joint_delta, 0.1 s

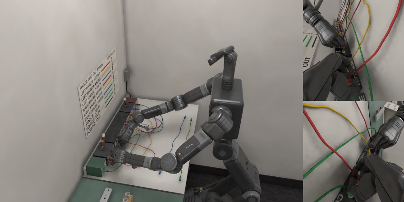R joints 53 3 -56 48 52 -42 -75, 638 17 32, 61 -14 -78, 0 98 -17, 0, tips 19 36 105, 19 56 108, 7 44 64, -10 41 57, -21 40 52. L joints 46 28 -47 53 94 -44 -111, 634 193 30, 61 -4 -79, 0 100 -5, 7, tips 18 -31 106, 18 -63 108, 6 -43 74, -10 -41 65, -22 -39 58. Torso joints 365. Base. Camera 80 1436 1296, 20 -83 -53, -97 -22 -1

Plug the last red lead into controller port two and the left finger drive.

R503498502492504502494500t500500499i500499499m500500500r500500501l501499501 L500499500498500499499493t500495500i501505500m500500500r500500501l500500500 B500500500
